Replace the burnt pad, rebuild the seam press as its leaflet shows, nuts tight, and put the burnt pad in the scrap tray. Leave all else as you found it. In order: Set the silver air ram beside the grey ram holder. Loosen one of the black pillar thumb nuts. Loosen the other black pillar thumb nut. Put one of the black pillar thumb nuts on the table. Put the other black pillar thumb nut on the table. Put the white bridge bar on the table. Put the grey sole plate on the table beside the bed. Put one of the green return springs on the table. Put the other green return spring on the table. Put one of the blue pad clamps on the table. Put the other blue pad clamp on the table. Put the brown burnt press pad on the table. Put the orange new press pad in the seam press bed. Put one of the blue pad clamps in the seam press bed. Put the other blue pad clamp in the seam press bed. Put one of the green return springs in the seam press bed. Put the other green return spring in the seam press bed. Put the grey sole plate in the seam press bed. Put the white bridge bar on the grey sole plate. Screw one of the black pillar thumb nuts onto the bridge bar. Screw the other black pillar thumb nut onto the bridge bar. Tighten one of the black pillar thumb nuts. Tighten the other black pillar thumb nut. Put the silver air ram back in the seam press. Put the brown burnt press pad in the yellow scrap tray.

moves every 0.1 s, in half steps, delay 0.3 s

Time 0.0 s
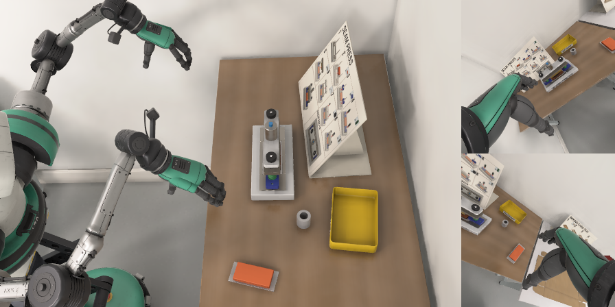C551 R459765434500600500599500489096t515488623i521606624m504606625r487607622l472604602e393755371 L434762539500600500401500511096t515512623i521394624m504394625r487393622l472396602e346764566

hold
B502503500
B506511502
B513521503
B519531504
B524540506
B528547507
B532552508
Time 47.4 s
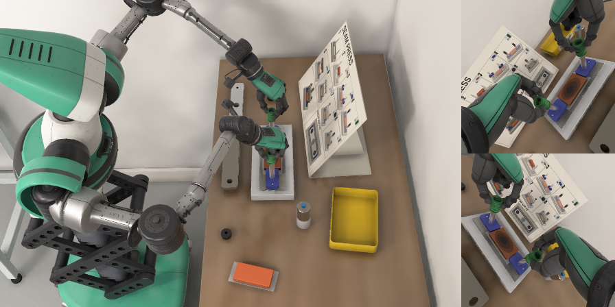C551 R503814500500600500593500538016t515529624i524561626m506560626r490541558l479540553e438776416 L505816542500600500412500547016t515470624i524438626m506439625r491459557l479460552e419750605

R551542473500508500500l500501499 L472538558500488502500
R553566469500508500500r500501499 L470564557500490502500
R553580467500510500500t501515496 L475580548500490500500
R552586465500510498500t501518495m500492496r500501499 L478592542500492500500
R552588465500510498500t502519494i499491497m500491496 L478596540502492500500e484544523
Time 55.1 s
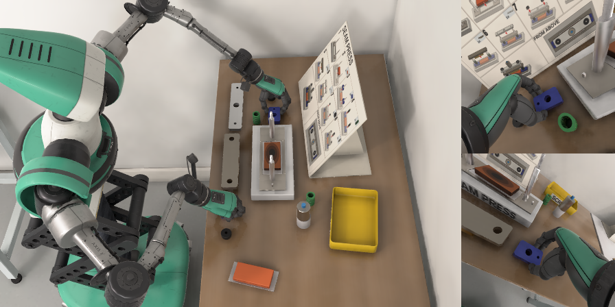C551 R468853475501599512600500495035t515521624i524571625m506570625r490543556l478541551e417793389 L508852575499599488400500505035t515479624i524430626m506429625r490457556l478459551e416763612

R500498500t500501500i500500501m500499500 L500496498t499500500i500501500m500501500
Rt500499500i500501500m500501500 Lt500501500i500499500m500499500
R500496500t500499500i500501500m500501500 L500496498t500501500i500498500m500498500
R500496502t500498500i500502500m500502500 L498494500t500501500i500498500m500497500
R499492508t500498500i500503500m500503500 L496490498500502500500t500502500i500497500m500497500
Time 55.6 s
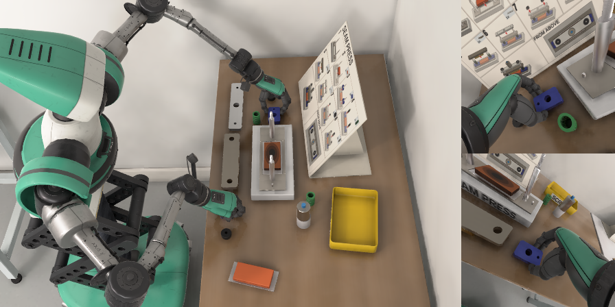C551 R468853475501599512600500495037t515520624i524572626m506571626r490543556l478541551e417793389 L508852575499599488400500505037t515481625i524429626m506429626r490457556l478459551e416763612

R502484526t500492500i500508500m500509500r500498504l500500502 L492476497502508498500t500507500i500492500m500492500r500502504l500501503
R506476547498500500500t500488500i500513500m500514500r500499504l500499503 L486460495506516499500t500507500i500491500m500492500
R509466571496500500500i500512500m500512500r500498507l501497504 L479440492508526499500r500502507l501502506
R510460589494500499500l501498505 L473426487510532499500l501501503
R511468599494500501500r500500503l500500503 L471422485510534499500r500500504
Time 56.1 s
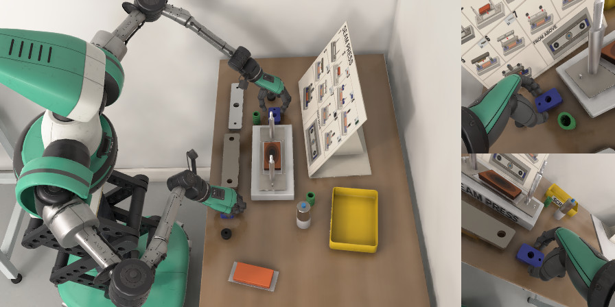C551 R469850479501599512600500495049t515514624i524578626m506578626r490542558l478541552e419793391 L507848575500599489400501509049t515485625i524422626m506422626r490458558l478459552e415762613

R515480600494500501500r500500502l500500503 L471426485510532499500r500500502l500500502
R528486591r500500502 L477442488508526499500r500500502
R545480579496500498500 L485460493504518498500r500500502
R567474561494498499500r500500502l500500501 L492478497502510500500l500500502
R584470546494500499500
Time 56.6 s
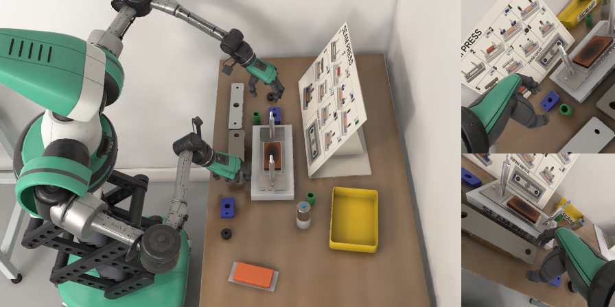C551 R472843503500600507600501495067t515506624i524588626m506588626r490541564l478539558e434793413 L500830572500600499407501536056t515489624i524417626m507418626r490459564l478461557e405760617

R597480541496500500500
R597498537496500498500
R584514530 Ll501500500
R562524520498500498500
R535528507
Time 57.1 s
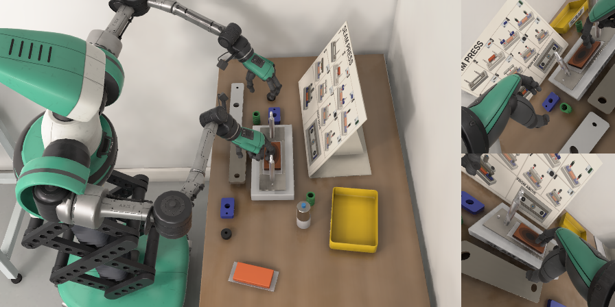C551 R493838517499600502600501495067t515506624i524588626m506588626r490541566l478539559e441789434 L499826571500600500409500542056t515489624i524417626m507418626r490459566l478461559e403760618

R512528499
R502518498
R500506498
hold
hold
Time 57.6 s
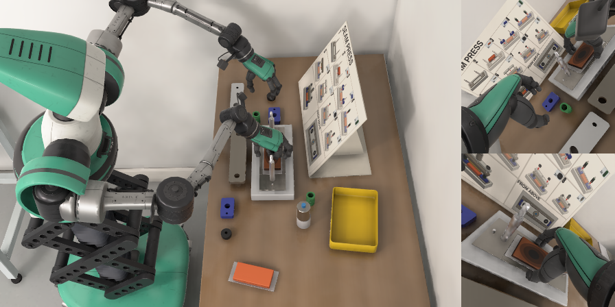C551 R504844521499600500600501495067t515506624i524588626m506588626r490541566l478539559e442790445 L499826571500600500409500542056t515489624i524417626m507418626r490459566l479461559e403760618

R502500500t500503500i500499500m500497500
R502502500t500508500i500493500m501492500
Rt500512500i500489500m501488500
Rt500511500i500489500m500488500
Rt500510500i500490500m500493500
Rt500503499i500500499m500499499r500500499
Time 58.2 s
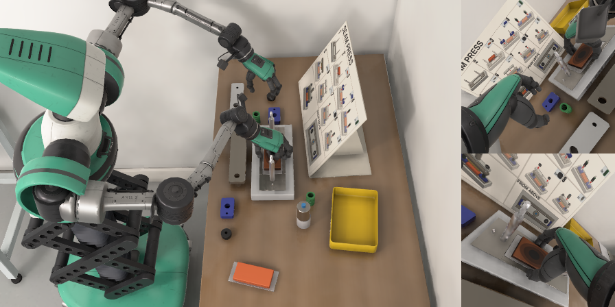C551 R504844521500600500600500495058t515510624i524584626m506583626r490541566l478539559e441790445 L499826571500600500409500542056t515489624i524417626m507418626r490459566l479461559e403760618

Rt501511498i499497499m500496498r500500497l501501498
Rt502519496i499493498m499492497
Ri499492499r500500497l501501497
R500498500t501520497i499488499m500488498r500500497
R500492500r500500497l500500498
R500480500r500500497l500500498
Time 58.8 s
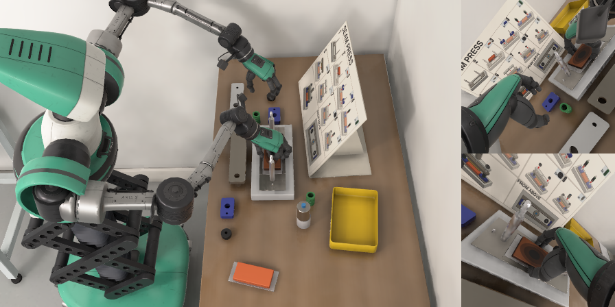C551 R504845521500600500600500495048t515516624i524579625m506578625r490541564l479540558e441790445 L499826571500600500409500542056t515489624i524417626m507418626r490459566l479461559e403760618

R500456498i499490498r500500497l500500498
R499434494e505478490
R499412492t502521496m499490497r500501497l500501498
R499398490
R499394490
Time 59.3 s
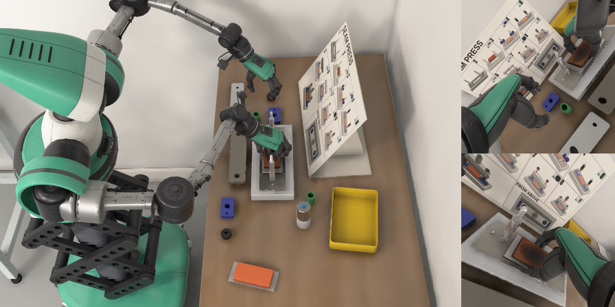C551 R504840521500600500600500495047t515515624i524577626m507577626r490541560l479540554e442788444 L499826571500600500409500542056t515489624i524417626m507418626r490459566l479461559e403760618

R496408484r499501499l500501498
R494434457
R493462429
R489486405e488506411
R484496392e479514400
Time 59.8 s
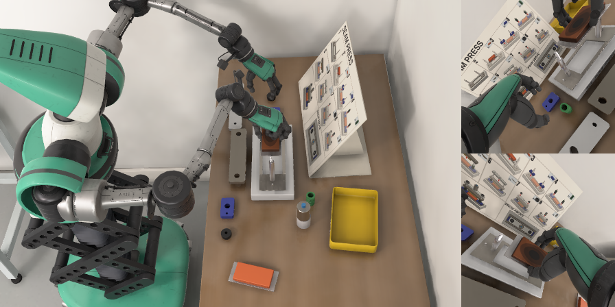C551 R504816518500600500600500495047t515515624i523577625m506577625r490542557l478541552e443778441 L499826571500600500409500542056t515489624i524417626m507418626r490459566l479461559e403760618

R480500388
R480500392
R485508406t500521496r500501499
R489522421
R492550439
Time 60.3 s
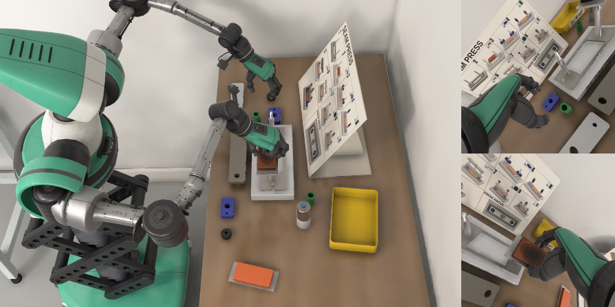C551 R500811494501600501600499495047t515515624i523577625m506577625r490542556l478542551e439778418 L499826571500600500409500542056t515489624i524417626m507418626r490459566l479461559e403760618

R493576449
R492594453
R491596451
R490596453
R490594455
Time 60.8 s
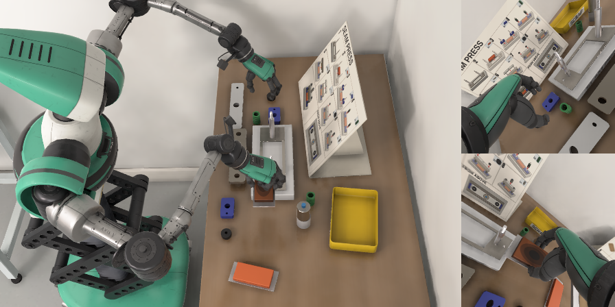C551 R497821474500600501600500495047t514515624i523577625m506577625r490543556l478542551e429783401 L499826571500600500409500542056t515489624i524417626m507418626r490459566l479461559e403760618

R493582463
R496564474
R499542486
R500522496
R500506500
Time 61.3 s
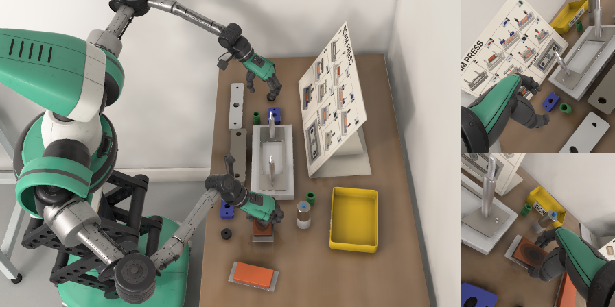C551 R495846462500600501600500495047t514515624i523577625m506577625r490543556l478542551e421792393 L499826571500600500409500542056t515489624i524417626m507418626r490459566l479461559e403760618

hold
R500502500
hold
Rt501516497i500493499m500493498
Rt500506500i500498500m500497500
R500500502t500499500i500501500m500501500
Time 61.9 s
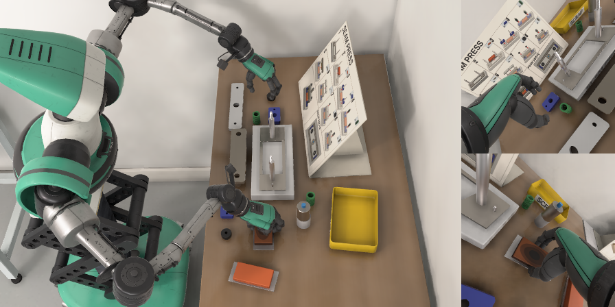C551 R495852461500600500600500495048t514514624i524577625m506578625r490543556l478542551e420794392 L499826571500600500409500542056t515489624i524417626m507418626r490459566l479461559e403760618

R500498502t500499500i500501500m500501500
R500498502t500499500i500502500m500502500
R500496500t500498500i500502500m500502500
R500492500500502500500t501495500i500506500m500506500r500499501l500499501
R501484494500510500500t501492500i500508500m500509500r500499502
R499480488500518500500t501494500i500507500m500507500r500498506l501498505
R498476482500526500500r500499504l501499504
R494476477500534500500l501499506
R492482475498536500500r500498503
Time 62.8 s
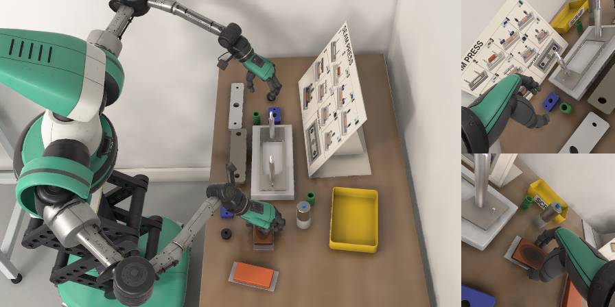C551 R495850460500600500600500492061t514509624i524584625m506585625r490542557l478541551e420793392 L499826571500600500409500542056t515489624i524417626m507418626r490459566l479461559e403760618

R494490473498538500500r500498503l500499504
R495494471500538500500r500499503l500500502
R493496471500538500500
R493498471500538500500r500501501
R493500471500538502500r500501501
